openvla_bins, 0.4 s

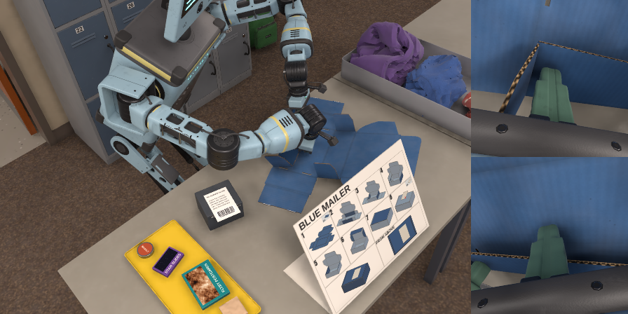R 254 -30 1634, 7 43 90, -30 87 -39, 0. L 247 -131 1712, 17 80 57, -38 59 -72, 0. Base. Camera 1188, -9 -69 -72

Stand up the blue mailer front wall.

128 128 128 128 128 128 0 125 122 124 125 112 116 0 128 128 128
